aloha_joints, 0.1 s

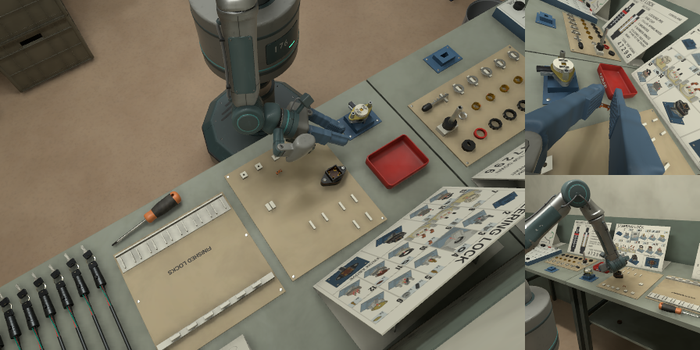R joints 46 48 113 87 66 8, 547 -205 84, 71 58 -40, 69 -70 19, 15. Torso joints 165. Camera 792 -682 964, -33 28 -90, 72 69 -5
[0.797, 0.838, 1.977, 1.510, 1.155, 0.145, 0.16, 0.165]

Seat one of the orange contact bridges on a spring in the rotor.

[0.711, 0.830, 1.920, 1.269, 1.217, 0.225, 0.13, 0.165]
